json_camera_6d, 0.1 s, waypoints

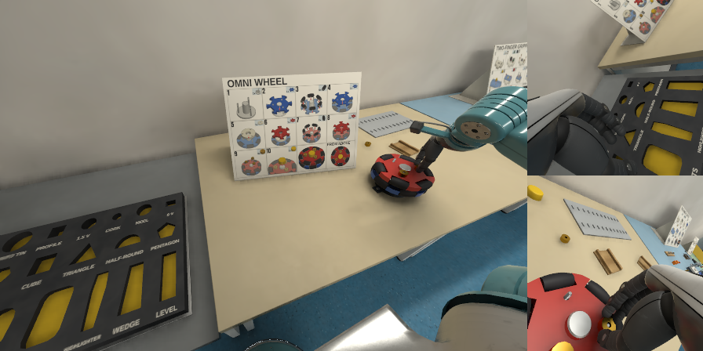R 442 -29 493, 2 69 72, 64 -56 52, 14, tips 14 32 123, 24 60 125, 6 61 125. L -429 164 176, 0 72 70, -22 68 -70, 31, tips 15 -24 125, 24 -70 126, 6 -70 125. Base. Head -23 44. Camera 413, 0 -72 -70
{"right": {"position": [0.442, -0.029, 0.493], "rotation": [-0.766, -0.451, 0.459, 0.643, -0.561, 0.522], "gripper": 0.014, "thumb": [0.014, 0.032, 0.123], "index": [0.024, 0.060, 0.125], "middle": [0.006, 0.061, 0.125]}, "left": {"position": [-0.429, 0.164, 0.176], "rotation": [0.976, 0.154, -0.156, -0.220, 0.681, -0.698], "gripper": 0.031, "thumb": [0.015, -0.024, 0.125], "index": [0.024, -0.070, 0.126], "middle": [0.006, -0.070, 0.125]}, "base": [0.000, 0.000, 0.000], "head": [-0.393, 0.773]}

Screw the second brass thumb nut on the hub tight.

{"right": {"position": [0.442, -0.029, 0.493], "rotation": [-0.565, -0.576, 0.590, 0.824, -0.421, 0.379], "gripper": 0.000, "thumb": [0.016, 0.042, 0.120], "index": [0.023, 0.055, 0.124], "middle": [0.006, 0.055, 0.123]}, "left": {"position": [-0.429, 0.164, 0.177], "rotation": [0.976, 0.154, -0.155, -0.218, 0.682, -0.698], "gripper": 0.032, "thumb": [0.015, -0.024, 0.125], "index": [0.024, -0.070, 0.126], "middle": [0.006, -0.069, 0.125]}, "base": [0.000, 0.000, 0.001], "head": [-0.391, 0.773]}
